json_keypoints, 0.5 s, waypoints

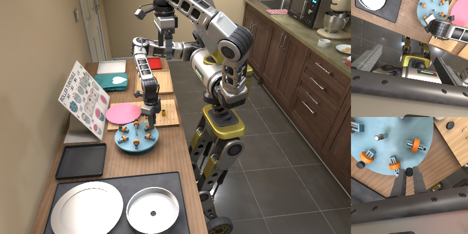R 349 28 126, -1 0 -100, -62 -78 1, 15. L 307 152 548, 0 0 -100, 0 -100 0, 110. Base. Camera 506 1025 921, -21 -77 -60, -96 26 0
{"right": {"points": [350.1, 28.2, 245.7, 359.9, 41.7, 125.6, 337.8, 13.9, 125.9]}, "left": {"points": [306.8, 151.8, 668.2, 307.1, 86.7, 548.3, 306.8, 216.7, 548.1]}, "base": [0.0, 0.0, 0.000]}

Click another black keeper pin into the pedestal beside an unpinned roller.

{"right": {"points": [358.5, 71.9, 223.7, 364.7, 79.5, 103.6, 351.9, 63.5, 103.7]}, "left": {"points": [306.7, 151.8, 668.1, 306.9, 86.6, 548.3, 306.6, 216.6, 548.0]}, "base": [0.1, 0.1, 0.000]}
